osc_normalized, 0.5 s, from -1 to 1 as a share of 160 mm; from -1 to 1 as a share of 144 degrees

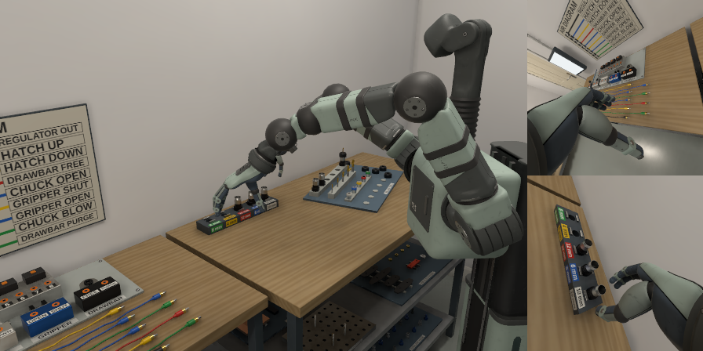R 485 -575 1002, 0 0 -100, 97 -25 0, 44, tips 13 11 105, 20 67 105, 5 68 106, -8 34 55. L 570 72 1155, 0 0 -100, -100 0 0, 81, tips 13 10 103, 18 -89 104, 3 -89 105, -11 -90 102. Base. Camera 508 998 1579, 1 -94 -35, -100 0 -3

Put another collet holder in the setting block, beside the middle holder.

[-0.672, -0.496, -0.068, 0.001, 0.000, 0.033, -0.10, 0.000, 0.000, 0.000, 0.000, 0.000, 0.000, 0.000, 0.000, 0.000, 0.000, 0.000, 0.000, 0.000, 0.000, 0.000, 0.000, 0.000, 0.000, -1.00, 0.000, 0.000, 0.000, 0.000, 0.000, 0.000, 0.000, 0.000, 0.000, 0.000, 0.000, 0.000, 0.000, 0.000, 0.000]
